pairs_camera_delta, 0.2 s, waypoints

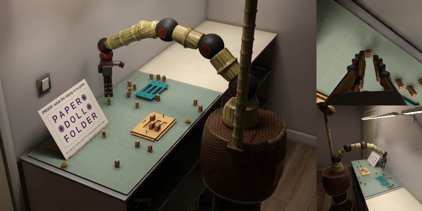R -273 -72 2539, 0 86 51, -12 -50 86, 19. Base. Camera 2228, 0 -86 -51

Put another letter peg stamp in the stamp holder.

position x=-1 y=+15 z=+5 rotation rx=+0.0 ry=+0.2 rz=+0.0 grip=+7 | base forward=+0 left=+0 turn_left=+0.0
